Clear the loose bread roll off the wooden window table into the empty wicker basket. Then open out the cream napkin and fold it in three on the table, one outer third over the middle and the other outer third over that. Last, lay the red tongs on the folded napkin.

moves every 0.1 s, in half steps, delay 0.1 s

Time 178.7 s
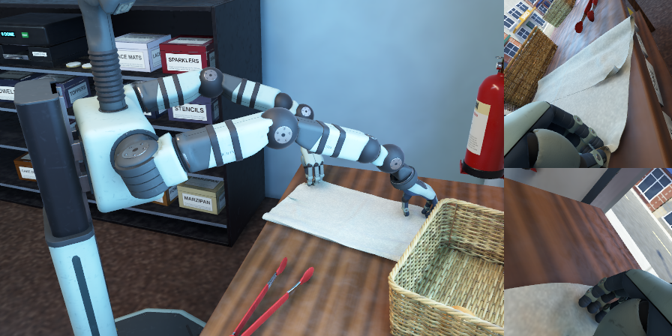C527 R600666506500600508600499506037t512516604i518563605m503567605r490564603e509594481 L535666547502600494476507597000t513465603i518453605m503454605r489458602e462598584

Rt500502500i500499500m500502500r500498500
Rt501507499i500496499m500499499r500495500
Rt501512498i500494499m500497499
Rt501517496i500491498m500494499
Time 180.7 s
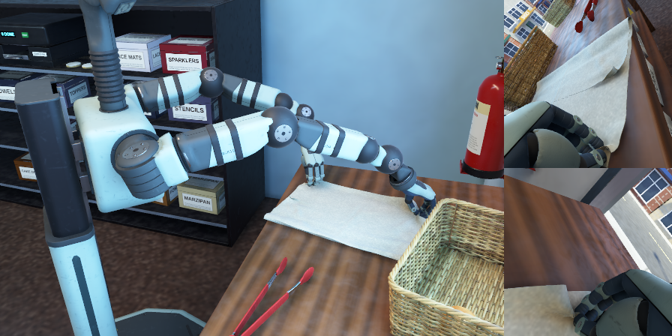C527 R600666506501600506600499505000t513541599i517549603m504549602r490551602e508594482 L535666547502600494476506597000t513465603i518453605m503454605r489458602e462598584

Rt502510496i500491497m500499501r500498500
Rt502507497i499492498r500498500
Rt501504499i499494499m500500501
Rt500500501i499496499m500501501r500498500
Rt500499501
Rt500497502i500498500r500498500
Rt501496502i500499500m500502501
R496500500t501496501
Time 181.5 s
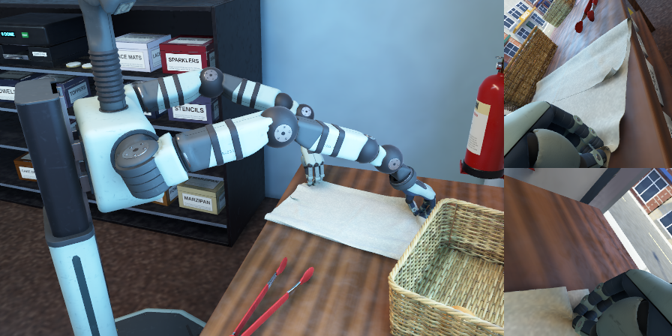C527 R600666506501600507600498505000t512537602i517548605m504550604r490547602e508594482 L535666547502600494476506597000t513465603i518453605m503454605r489458602e462598584

Rt501497501
Ri500501500
Rt500498501
hold
Rt500497501i500501501
Rt500499500i500500501
R496500500t500503499i500497499m500500501
R496498500t501507498i500495499m500499500
Rt501508498
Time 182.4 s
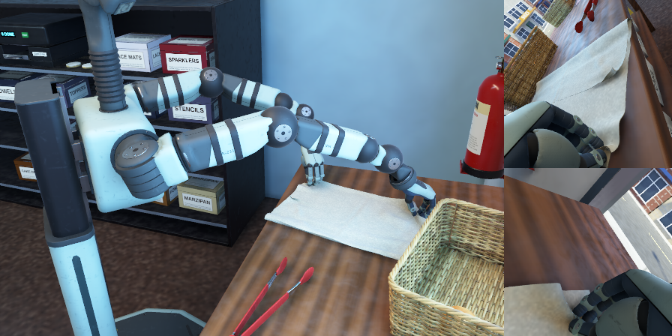C527 R600666506501600506600499505001t513535603i517548605m504550604r490546602e508594482 L535666547502600494476506597000t513465603i518453605m503454605r489458602e462598584

R496494498i500496499m500499500r500499500 L496496500
R492490494498498499500t501507498m500498500 L493492497499498502500
R487486490495498498500i499495498r500498500 L493488492498498504500
R482482485493498497500m500498500 L490484489496498505500
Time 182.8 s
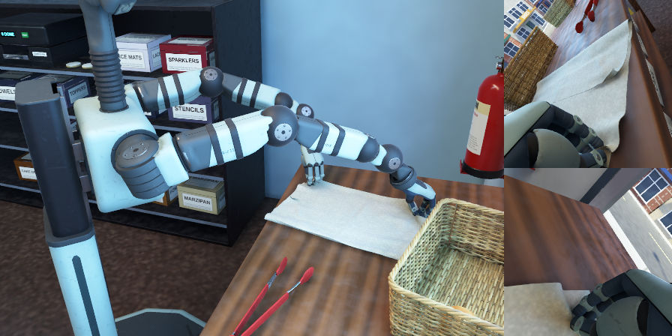C527 R600665505501600505600498506000t513537603i518548605m504549604r490546602e508591482 L535666547501600493475507597000t513465603i518453605m503454605r489458602e462597584

R481480485493498497500t501507497i500494498 L486482487495496506500
R480480482491498496500r500499500 L486482487495496506500
R480480482491498496500 L488480488495498506500
R480482482491498496500e491474496 L488480488495498506500
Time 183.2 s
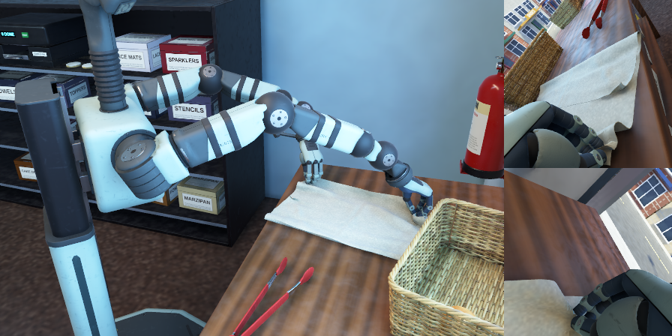C527 R597662501504600500600496507000t513538603i518548605m504547604r490544602e506585483 L533662544497600490473508596000t513465603i518453605m503454605r489458602e462595585

R481482483491498496500 L488482488495496506500
R487488490 L491488491
L495496498497500501500
hold
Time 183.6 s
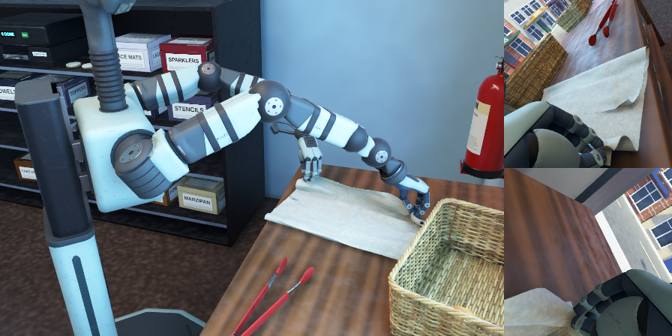C527 R594659498507600495599494509000t513538603i518548605m504547604r490544602e504579482 L532659541493599487471510595000t513465603i518453605m503454605r489458602e461594585

hold
hold
hold
hold
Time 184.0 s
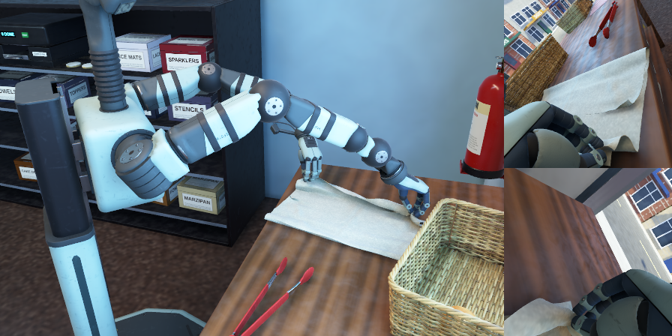C527 R594659498506600495599494509000t513538603i518548605m504547604r490544602e504579482 L532659541493599487471511595000t513465603i518453605m503454605r489458602e461594586

hold
hold
R491488491507500494500 L489482486505498494500
R484480482513500491500 L480466471511498490500
R479472478518500490500 L475456462515500487500
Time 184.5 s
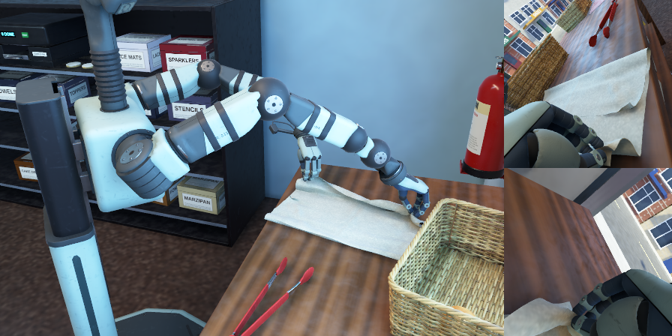C527 R593657496510600500599490508000t513538603i518548605m504547604r490544602e503575479 L530656538497599491471508595000t513465603i518453605m503454605r489458602e460589586

R478476475518500489500 L475460462515500487500
R478482475521500488500 L476468461517500486500
R477488472522500486500 L472478459520500485500
R476494470523500484500 L471490458520500485500
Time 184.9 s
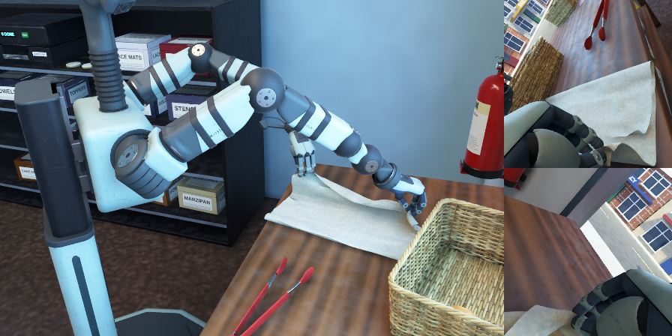C527 R589653491519597515598480506000t513538603i518548605m504547604r490544602e500568468 L526649530507600504471498596000t513465603i518453605m503454605r489458602e456577583

R476502471523500482500 L471502458517500486500
R478508475523500482500 L473514462517500488500
R480514476523500484500 L474520464517500488500e502492470
R482518477522500486500 L475524467516500490500e505496469
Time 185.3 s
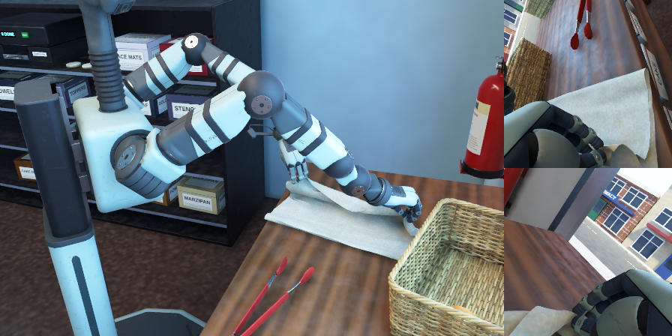C527 R585655485531590532594467501000t513538603i518548605m504547604r490544602e500569457 L520652522517597517470489595000t513465603i518453605m503454605r489458602e455571577

R483518479519500487500 L476524470513500491500
R486518483518500489500 L480524471512500492500
R487520485516500490500 L482526477510500493500
R488520488514500489500 L484526477510500493500
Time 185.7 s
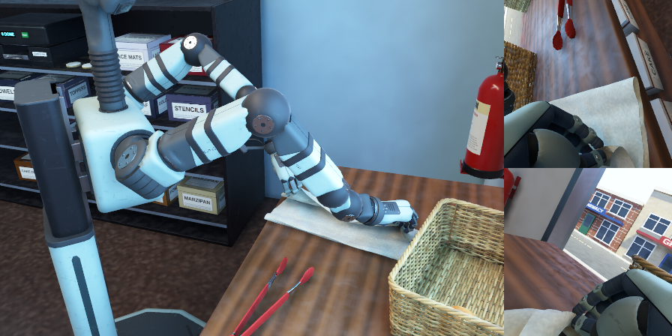C527 R583659481539581544591459495000t513538603i518548605m504547604r490544602e502575448 L517657516523594526470482593000t513465603i518453605m503454605r489458602e456571570

R491518491513500491500 L486524483510500493500
R494510493t501506498 L492514490
hold
hold
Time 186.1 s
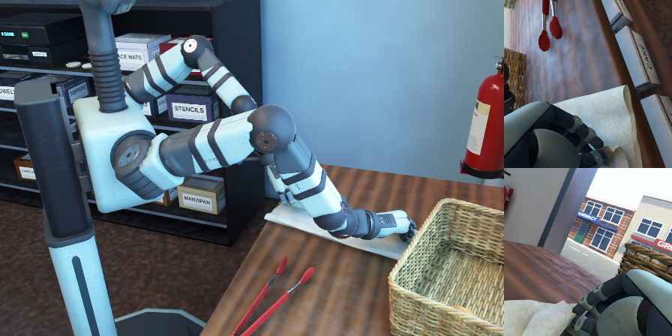C527 R582661480542577548589456493000t513538603i518548605m504547604r490544602e504579445 L515661513526592530469478593000t513465603i518453605m503454605r489458602e457571565

R497498503i499493498
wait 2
Rt501507497m500499499r500499500
R497498501
hold
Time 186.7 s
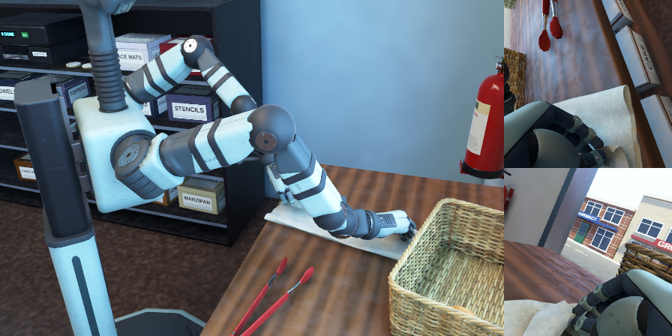C527 R582662480542577548590456493000t513538603i518548606m504547604r490543602e504580445 L515661513526592530469478593000t513465603i518453605m503454605r489458602e457571566

Rm500499500
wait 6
R493498490 L491500491
R489498482 L485500484
R490498484t501503499i499495498r500502500 L488500488
R493496492t500497500i499498499m500501500r500504500
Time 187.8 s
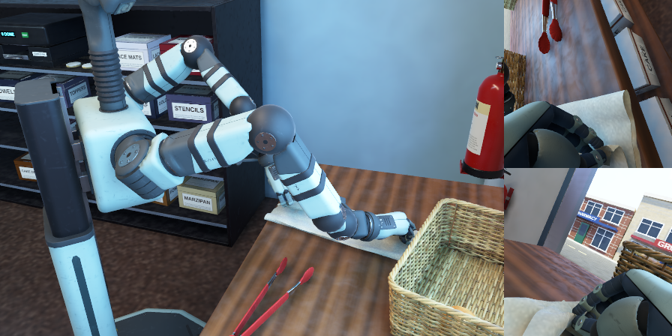C527 R581662477542577548590456493000t513538603i518548606m504547604r490543602e503579444 L514661511526592530469478593000t513465603i518453605m503454605r489458602e457571564

R494494499t500490502i500503500m500504501r500507500
R494494499t500492502i500501500m500502501r500505500
R494494499t500491501i500505500m500504500r500506500
R492496499t500497500i500501500m500501500r500502500 L496498500
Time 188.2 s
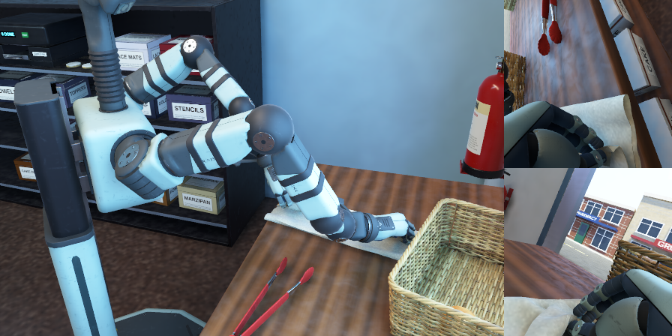C527 R580661477542577548589456493007t512530604i518549605m504550605r490549602e503579443 L514661511526592530469478593000t513465603i518453605m503454605r489458602e457571564

R493496497t500495500i500504500m500504500r500505500
R493494497t500498500i500501500m500501500r500502500
R488490497498504504500t500496500i500505500m500504500r500505500
R483482494499508508500t501499500i500502500m500501500r500501500
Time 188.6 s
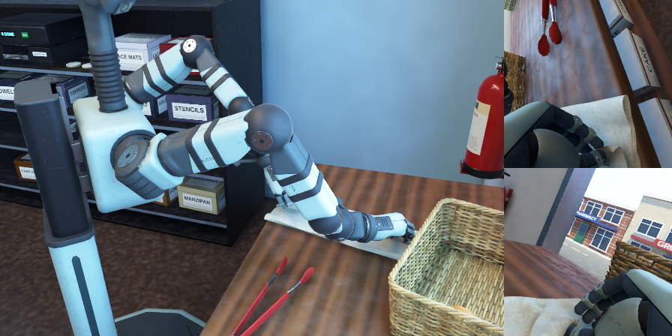C527 R579660476542577548590456493015t512526604i518552605m504553605r490554602e502577443 L513661511526592530469478593000t513465603i518453605m503454605r489458602e457571564

R473470488496514514500t501496500i500504500m500504500r500504500
R464462482495522520500t500498500i500501500m500502500r500501500 L497498501
R463458481495524522500t500495500i500504500m500505500r500504500
R464458482495522520500t500494500i500506500m500506500r500506500
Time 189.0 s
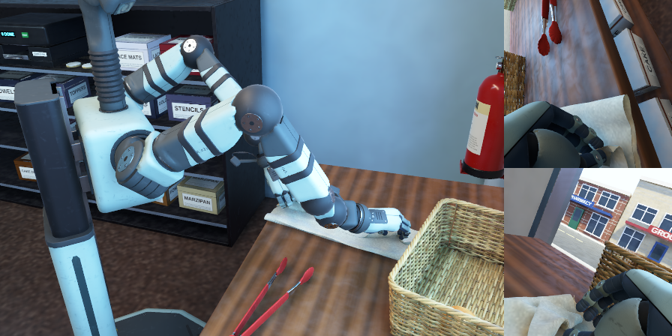C527 R574655473539582542592465484021t513523604i518556605m504556605r490557602e496568444 L513661511526592530469478593000t513465603i518453605m503454605r489458602e457571564

R477474487497514512500
hold
R498500499499500502500
Rt500499500
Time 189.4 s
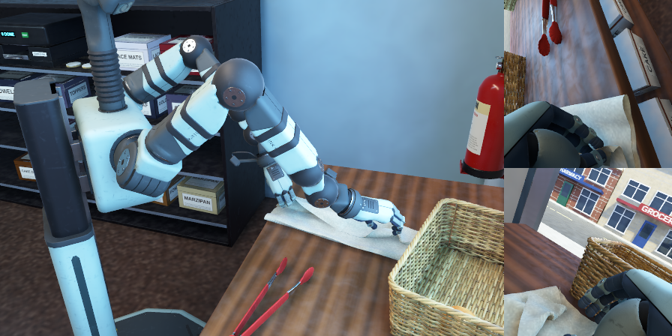C527 R569650470535587536593473475032t513517604i518562605m503562605r490562602e490559446 L513661511526592530469478593000t513465603i518453605m503454605r489458602e457571564

hold
hold
hold
R497496503
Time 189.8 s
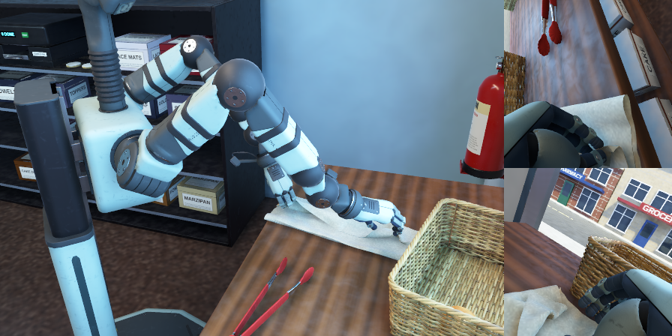C527 R569650470534587536593474475033t512516604i518562605m503562605r490563602e490559446 L513661511526592530469478593000t513465603i518453605m503454605r489458602e457571564

hold
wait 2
R501500512496516498500
R506502520493532497500
R507502527488538497500
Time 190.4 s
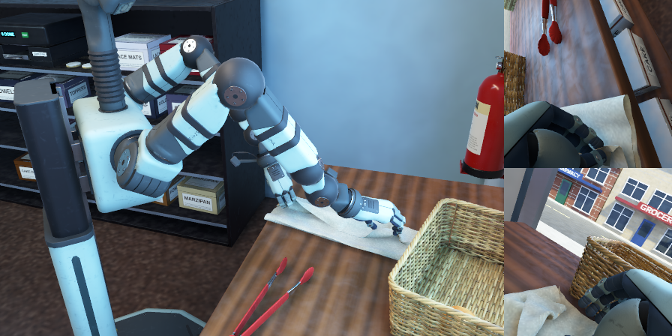C527 R570651471538587532591473468033t513516604i518562605m503562605r490563602e491558454 L513661511526592530469478593000t513465603i518453605m503454605r489458602e457571564

R507502527488538497500
R507502527490538498500
R508502526490538498500
R509502524487540499500
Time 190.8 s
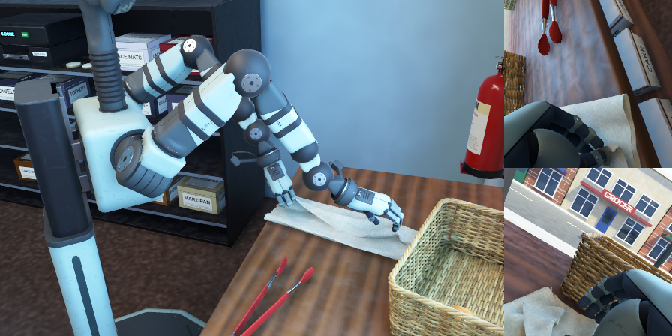C527 R572652476544588516580469449033t513516604i518562605m503562605r490563602e494560469 L513661511526592530469478593000t513465603i518453605m503454605r489458602e457571564

R510502526489540500500
R510502526489538500500
R508504526488538501500
R508504526490540502500
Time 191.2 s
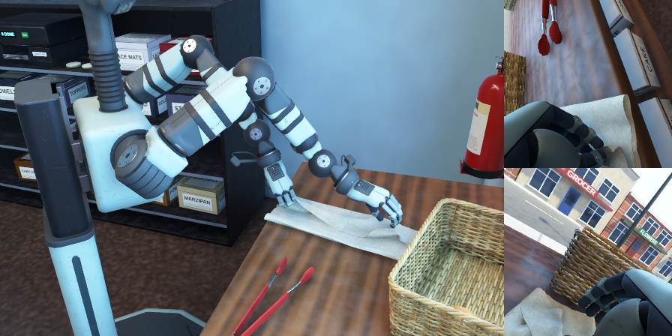C527 R575653481546589492560463429033t513516604i518562605m503562605r490563602e497572491 L513661511526592530469478593000t513465603i518453605m503454605r489458602e457571564

R507502523490536502500
R504502515495522502500
hold
hold
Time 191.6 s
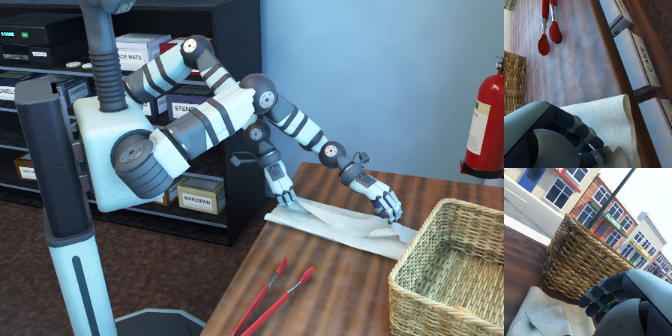C527 R576654485541589479544460419033t513516604i518562605m503562605r490563602e498581498 L513661511526592530469479593000t513465603i518453605m503454605r489458602e457571564

R496496500498500499500
hold
hold
R498498499
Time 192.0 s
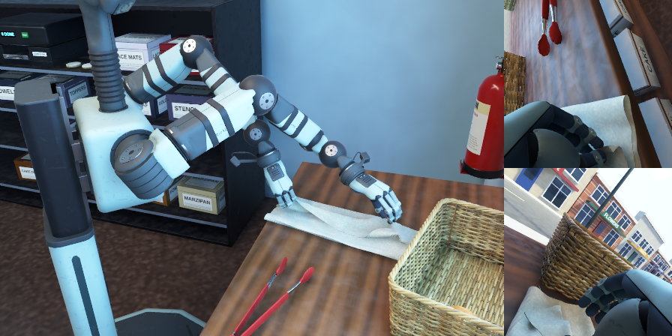C527 R576654485541588478544460420033t513516604i518562605m503562605r490563602e498581499 L513661511526592530469478593000t513465603i518453605m503454605r489458602e457571564

hold
R497498497
hold
R498498499
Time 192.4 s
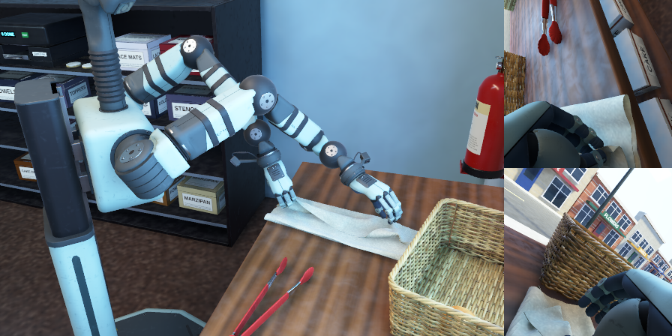C527 R576654484541589478544460420033t513516604i518562605m503562605r490563602e498581498 L513661511526592530469478593000t513465603i518453605m503454605r489458602e457571564

hold
hold
R498510499
R499522497
R499528497
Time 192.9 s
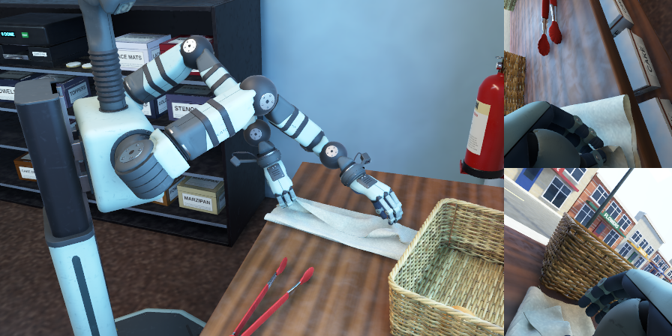C527 R576656484541589478544460420033t513516604i518562605m503562605r490563602e499583499 L513661511526592530469478593000t513465603i518453605m503454605r489458602e457571564

R499524497
R500520496
R502514495
R501508492
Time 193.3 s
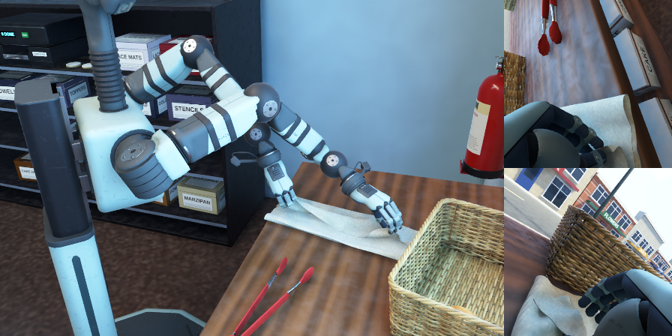C527 R577661483541589478544460420033t513516604i518562605m503562605r490563602e500587499 L513661511526592530469478593000t513465603i518453605m503454605r489458602e457571564

R502502490
R503498488
R503498488
R501496492
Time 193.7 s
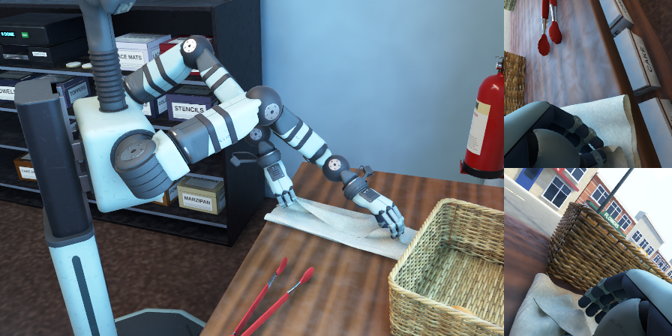C527 R578663481541589478544460420033t513516604i518562605m503562605r490563602e501587498 L513661511526592530469478593000t513465603i518453605m503454605r489458602e457571564

hold
hold
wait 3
R497498503
hold
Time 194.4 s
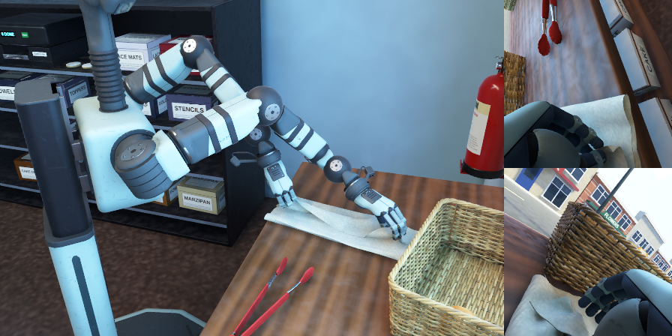C527 R579662480541589478544460420033t513516604i518562605m503562605r490563602e501587497 L513661511526592530469478593000t513465603i518453605m503454605r489458602e457571564

hold
hold
R503496497501500503500
R509494495502502505500
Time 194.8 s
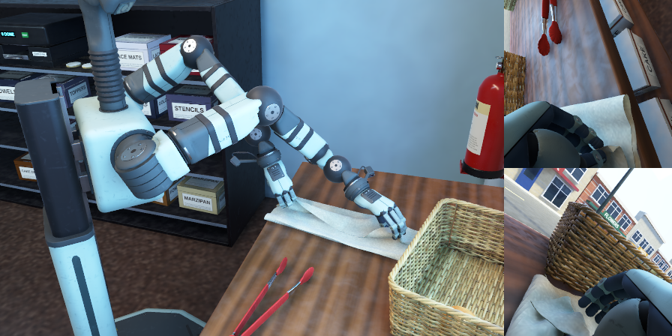C527 R579662480540589478544460420033t513516604i518562605m503562605r490563602e501587497 L513661511526592530469478593000t513465603i518453605m503454605r489458602e457571564

R511494494502502505500
R511494496502502505500t500502500i500498500m500499500r500498500
R505496498t500504500r500495500
R499498502t501508499i500496500m500498500r500494500
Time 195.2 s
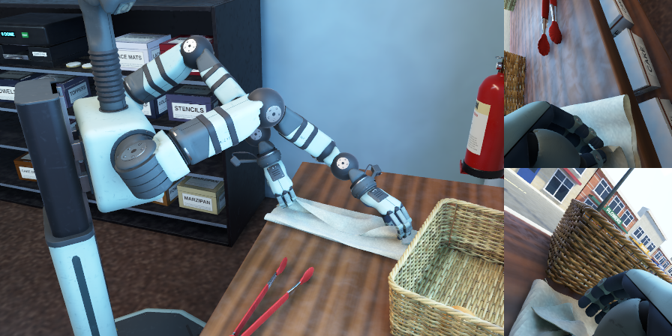C527 R582662479537591479545463418032t513517604i518561605m503562605r490562602e502587496 L513661511526592530469478593000t513465603i518453605m503454605r489458602e457571564

R496500505t500502500i500498500m500498500r500498500
R493500506t500501500m500499500r500498500
Rt500505499i500497499m500498500r500497500
R496498505t500501500i500497500m500498500
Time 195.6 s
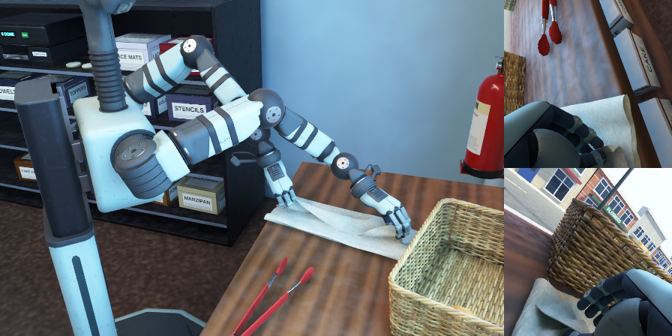C527 R581662480537591479545463418024t513522604i518558605m504559605r490556602e502588496 L513661511526592530469478593000t513465603i518453605m503454605r489458602e457571564

R495498506t500503500i500496500m500496500r500497500
R493500506m500496501r500497500
R493500506t500503500i500496500m500496500r500497500
R496498505i500496500m500495500
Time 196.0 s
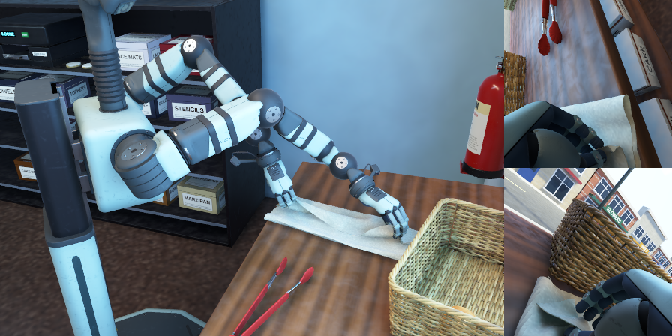C527 R581662481537591479545463418017t513525604i518554605m504555606r490553602e501588497 L513661511526592530469478593000t513465603i518453605m503454605r489458602e457571564

Rt500499500i500501500m500499499r500498500
Rt500503499i500499499m500498499r500496500
Rt500508498i500496499m500498499
Rt501510497i500494498m500497499
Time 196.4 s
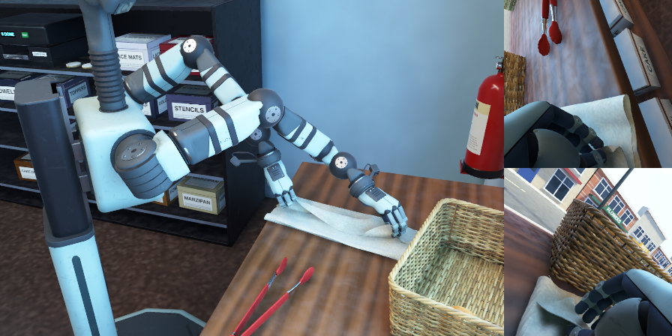C527 R581662481537591479545463418010t513529603i518551604m504552604r490549602e501588497 L513661511526592530469478593000t513465603i518453605m503454605r489458602e457571564

Ri500496499
Rt500504499r500499500
Rm500499500
Ri500499500
Rt500502500i500498500m500499500r500499500
Rm500499500
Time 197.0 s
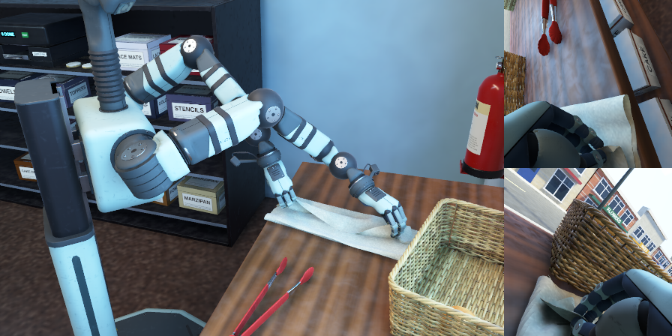C527 R581662481537591479545463418000t514536602i518547604m504548604r490546602e501588497 L513661511526592530469478593000t513465603i518453605m503454605r489458602e457571564

Rm500498500r500498500
Rt500503499i500497499
Rm500498500
Rr500499500
hold
R495488496508508501500
R495474487517518501500i499496499r500499500
R495470482520524500500 L496496500
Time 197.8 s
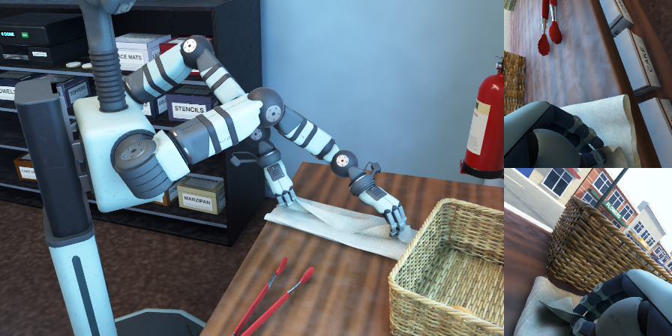C527 R580660480535592482539468414000t514536602i518547604m504547604r490545602e502586495 L513661511526592530469478593000t513465603i518453605m503454605r489458602e457571564

R494474480522526501500t500504499
R494482480522526501500m500499500 L497496501
R496488480522526501500
R496494480522526499500m500499500 L498498499
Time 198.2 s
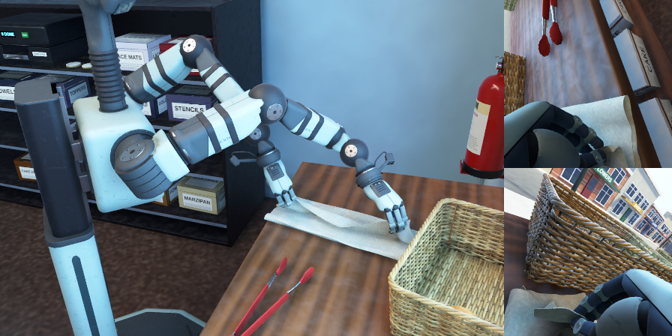C527 R580656476531595491521484404000t513536602i517547604m504547604r490544602e503584490 L513661511526592530469478593000t513465603i518453605m503454605r489458602e456570564

R494498480522526499500i500496499r500499500
R492498479521526498500m500499500 L496498498
R492500479521526496500t501505499
R493502481522526495500i500495499m500499500 L496498500
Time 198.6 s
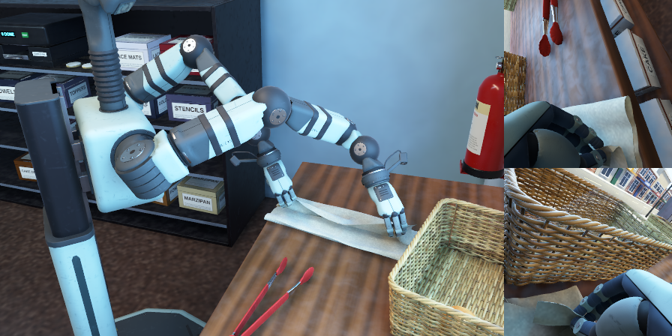C527 R579656472531595499504498400000t513536602i517546605m504546604r490543602e505583485 L513661510526592530469478593000t513465603i518453605m503454605r489458602e456570564

R491504481522528495500r500499500 L496500498
R491506481520526494500t501506498i500494498m500498499 L496500498
R491508481521526492500r500498500 L495500498
R492508483522528490500
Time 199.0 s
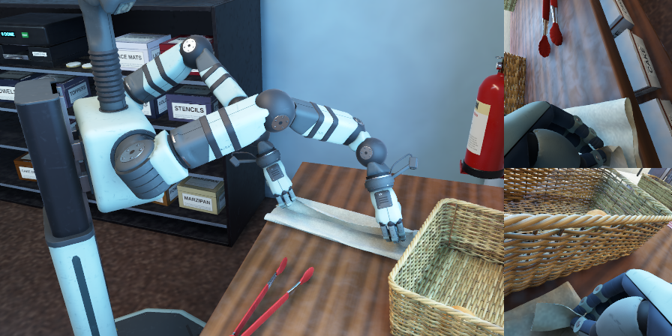C527 R579658468537592509482517403000t513536603i518546605m504545604r490542602e507582476 L513661510526592530469478593000t513465603i518453605m503454605r489458602e457570563

R490510484522528490500 L495500498
R490514484520526489500
R490512484518526489500 L496500498
R492506490512518492500 L496500498
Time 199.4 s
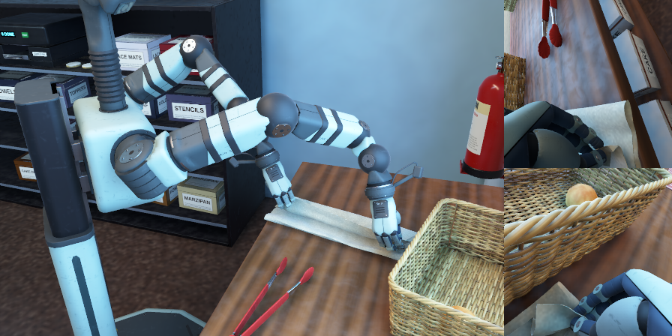C527 R577661464547587515464534413000t513536603i518546605m504545604r490541602e507582466 L512661509526592530469478593000t513465603i518453605m503454605r489457603e457570563

hold
R497498501
R497498501500500500500
hold
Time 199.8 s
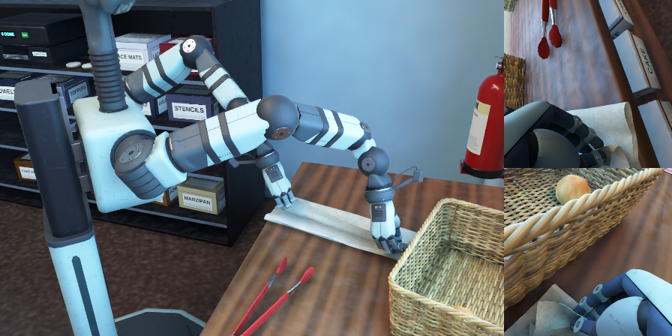C527 R577661464548586515462536415000t513536603i518546605m504545604r490541602e507582465 L512661509526592530469478593000t513465603i518453605m503454605r489457603e457570563

L497498501
R495502496506502496500
R493506490519506491500 L496500500
R492508488525510487500 L495502498
R492506490523510488500 L493502497
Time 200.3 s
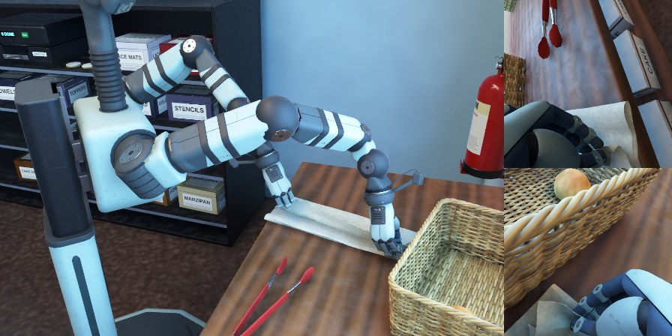C527 R577662463552583521461545420000t513536603i518546605m504545604r490541602e506580455 L512661509526592530469479593000t513465603i518453605m503454605r489457603e457571563

R494502495515506491500t501505498m500499500r500501500 L494502499t500494498r500500499
R495500498t500501500i500498499m500501501r500504500 L496500500t500499500i499502500m500500499r500498500
R496498498503500499500t500494501i500503500m500505501r500509500 Lt500506501i500497500m500496500r500493500
R496496498t500492501i500505500m500506501r500509500 L498498499t499508501i500495500m500495500r500493500
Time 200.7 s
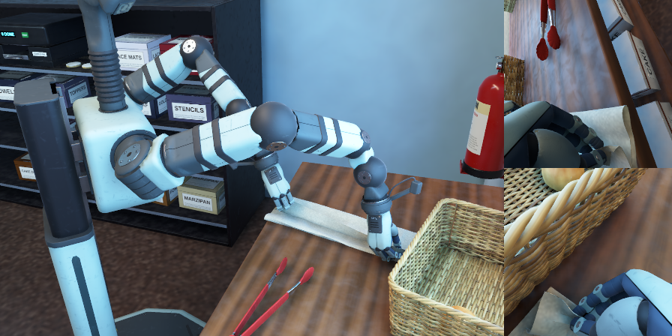C527 R576663461557578526461554426000t513536603i518546605m503545604r490543602e505580449 L511662508526592530469478593000t513465603i518453605m503453605r489455603e457571563

L497498497i500495501m500496501r500494500
R495498498t500493501i500505501m500505501r500506500 Lt500506501i500495501m500495501r500494500
R495498498t500496500m500503500r500503500 L496498498
Rt500495500i500505500m500505500r500505500 Lt500505500i500495500m500495500r500495500
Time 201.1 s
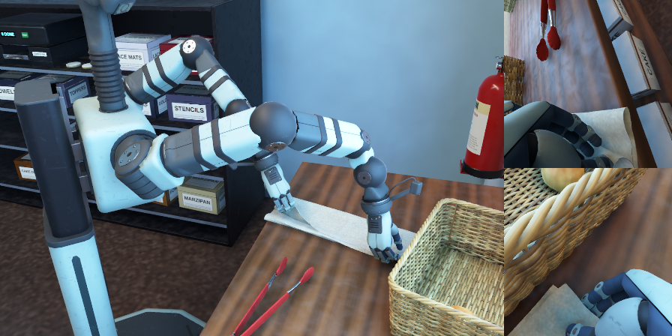C527 R576662461557578527461555426011t513528604i518551605m503551605r490551602e505580449 L511662508526592530469478593012t512473604i518448605m503448605r489448602e457571562

R494496495t500498500i500502500m500502500r500502500 L497496497t500502500i500498500m500498500r500498500
R489496491t500496500i500504500m500505500r500504500 L494494493t500505500i500496500m500496500r500496500
R484492486i500502500m500503500 L492490490t500502500i500498500m500499500r500498500
R481488483497500501500t500496500i500504500m500504500r500504500 L488484488t500505500i500496500m500496500r500496500
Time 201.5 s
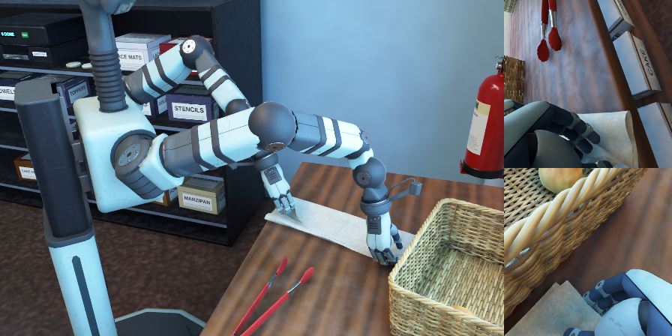C527 R575662459557578527461555426021t513523604i518556605m503556605r490556602e504579446 L511661507526592530469478593022t512478604i518443605m503443606r489442602e456570561

R482480485492498503500i500502500r500502500 L488478492497504503500t500502500i500498500m500498500r500498500
R487470499486494507500t500498500i500502500m500502500r500502500 L492472499493510506500t500503500i500498500m500497500r500498500
R492462514480492511500 L495466506488514508500
R495460520475492513500 L500464511485518509500i500499500
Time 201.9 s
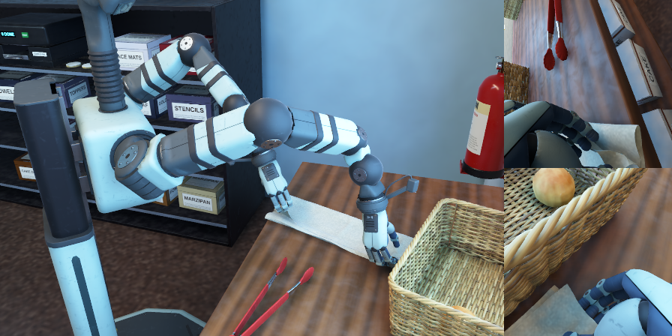C527 R572658457554580524461549422026t513520604i518559605m503559605r490559602e503576447 L509657505525593527473480594028t512481604i518441606m503440606r489440603e455568563

R497468516480492511500 L500472509488514508500
R497484507 L498486504496506505500
L496496498499502502500
hold
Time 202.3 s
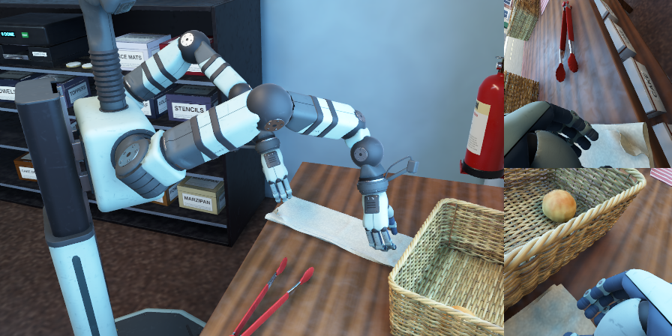C527 R572653460547587515462536415027t512520604i518559605m503559605r490560602e503574457 L510652506522596517483486598030t512482604i518440606m503439606r489439603e455568569

R497498501498500499500 L497498501
hold
hold
hold
